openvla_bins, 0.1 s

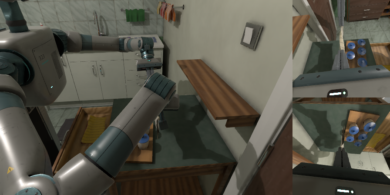R 48 62 663, 5 32 94, -100 -1 6, 2. L 35 -36 813, 14 97 -18, -98 12 -14, 2. Base. Camera 1437, -2 -84 -54

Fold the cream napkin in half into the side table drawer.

123 128 128 128 128 128 0 123 127 128 128 128 128 0 128 128 128
